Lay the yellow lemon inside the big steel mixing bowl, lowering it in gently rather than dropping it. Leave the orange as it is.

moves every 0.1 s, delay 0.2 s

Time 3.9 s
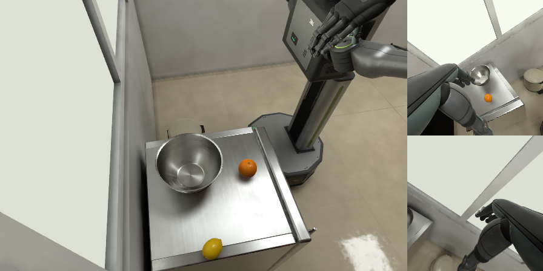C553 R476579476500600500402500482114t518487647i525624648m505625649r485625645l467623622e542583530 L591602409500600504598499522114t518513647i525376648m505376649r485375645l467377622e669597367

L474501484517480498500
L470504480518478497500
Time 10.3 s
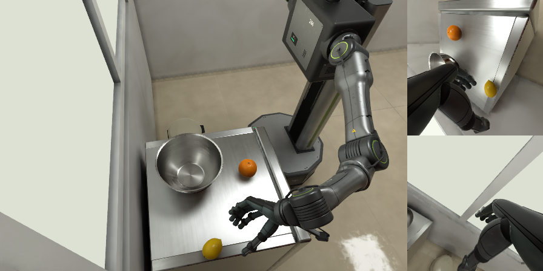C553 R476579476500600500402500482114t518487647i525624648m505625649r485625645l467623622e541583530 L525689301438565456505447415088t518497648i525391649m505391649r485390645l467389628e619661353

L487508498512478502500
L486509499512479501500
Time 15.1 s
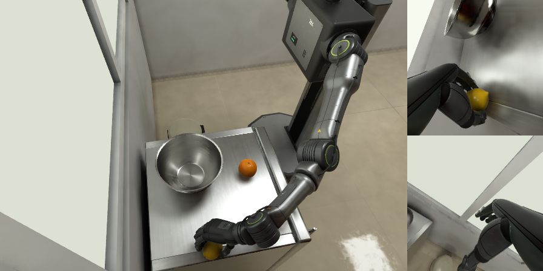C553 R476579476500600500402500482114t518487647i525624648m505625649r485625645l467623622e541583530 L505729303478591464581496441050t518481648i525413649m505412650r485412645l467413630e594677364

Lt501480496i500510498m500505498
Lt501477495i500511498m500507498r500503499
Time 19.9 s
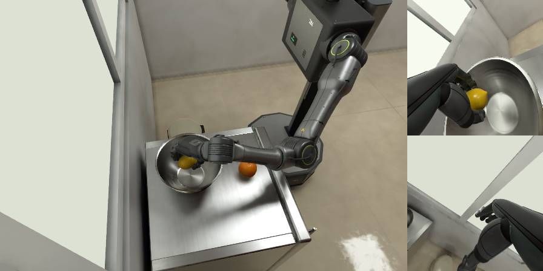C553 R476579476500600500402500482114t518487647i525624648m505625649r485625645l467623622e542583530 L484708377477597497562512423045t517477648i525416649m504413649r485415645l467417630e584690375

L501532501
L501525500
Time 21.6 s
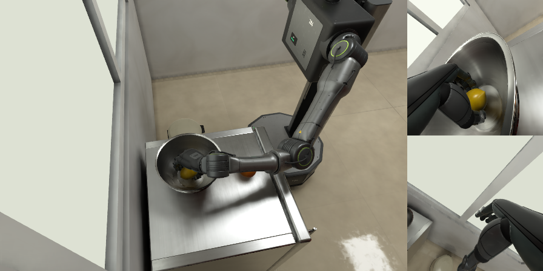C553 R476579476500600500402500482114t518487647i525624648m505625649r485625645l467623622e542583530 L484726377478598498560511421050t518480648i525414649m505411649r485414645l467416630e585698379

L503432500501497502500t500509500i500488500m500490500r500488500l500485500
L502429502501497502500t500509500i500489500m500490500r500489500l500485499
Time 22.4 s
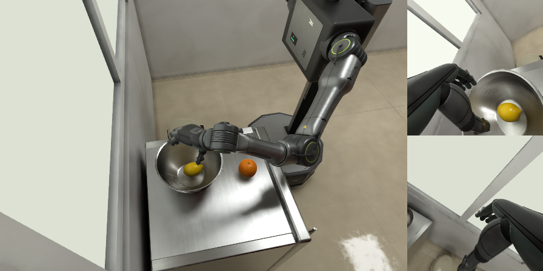C553 R476579476500600500402500482114t518487647i525624648m505625649r485625645l467623622e542583530 L484688377474597498563515424095t518501648i525388649m505388650r485388645l467386627e582680372

Li500495499r500494500
Li500497499m500497499
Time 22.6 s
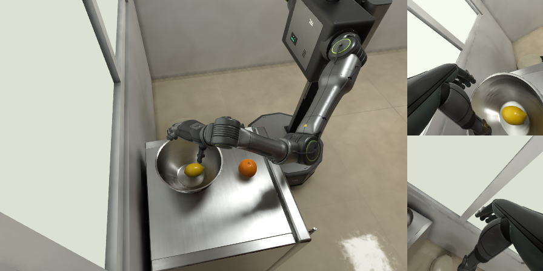C553 R476579476500600500402500482114t518487647i525624648m505625649r485625645l467623622e542583530 L484684377474596498563515424109t518508648i525381649m504382650r485380645l468383626e581678371

hold
hold
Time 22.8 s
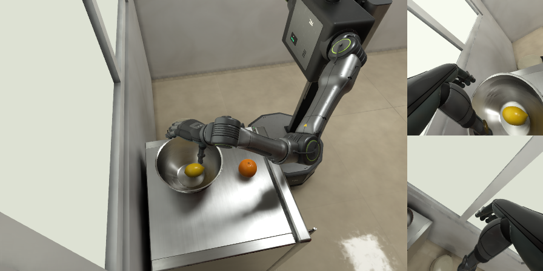C553 R476579476500600500402500482114t518487647i525624648m505625649r485625645l467623622e542583530 L484684377474596498563516424114t517513647i525378649m504376650r485376645l467378623e581678371

hold
hold
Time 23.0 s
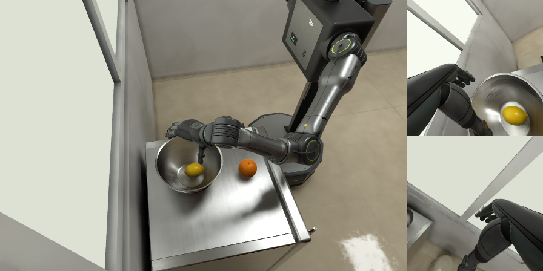C553 R476579476500600500402500482114t518487647i525624648m505625649r485625645l467623622e542583530 L484684377474596498563516424114t517513647i525376648m504375649r485375645l466377622e581678371

hold
hold
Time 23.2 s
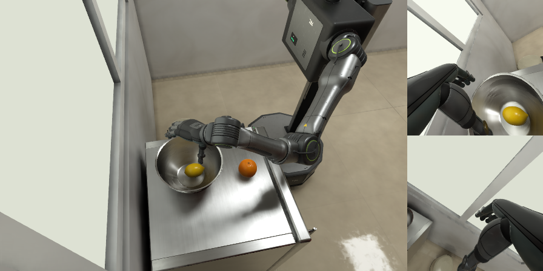C553 R476579476500600500402500482114t518487647i525624648m505625649r485625645l467623622e542583530 L484684377474596498563516424114t517513647i525376648m504375649r485374645l466377622e581678371

hold
hold
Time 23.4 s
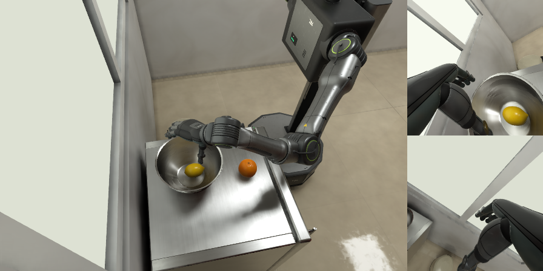C553 R476579476500600500402500482114t518487647i525624648m505625649r485625645l467623622e542583530 L484684377474596498563516424114t517513647i525376648m504375649r485374645l466377622e581678371

hold
hold
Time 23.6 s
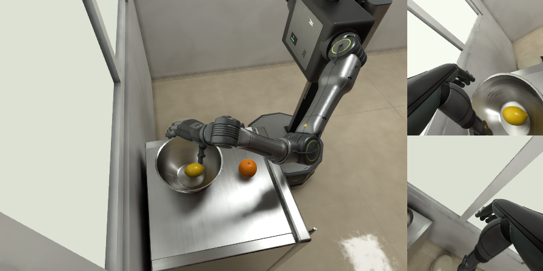C553 R476579476500600500402500482114t518487647i525624648m505625649r485625645l467623622e542583530 L484684377474596498563516424114t517513647i525376648m504375649r485374645l466377622e581678371

done
